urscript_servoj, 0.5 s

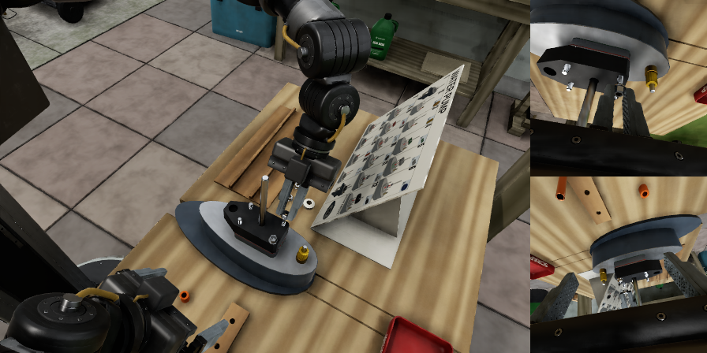R joints 87 27 -97 119 -48 -16 102, 469 -9 992, 17 56 -81, -96 29 0, 110. L joints 86 40 -95 88 -64 19 41, 552 207 965, -8 -46 -88, 98 -18 0, 12. Torso joints 791. Base. Camera 602 -128 1468, -18 61 -77, 94 34 5
servoj([1.5160, 0.4646, -1.7011, 2.0710, -0.8373, -0.2867, 1.7716]) # right
rq_move(0) # right
servoj([1.5091, 0.6894, -1.6605, 1.5382, -1.1239, 0.3369, 0.7158]) # left
rq_move(227) # left
set_torso([0.791])
set_base([0.000, 0.000, 0.0000])

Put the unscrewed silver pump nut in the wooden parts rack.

servoj([1.5235, 0.7798, -1.7038, 1.4255, -1.1639, 0.4255, 0.5188]) # left
rq_move(255) # left
set_base([0.000, 0.000, 0.0002])
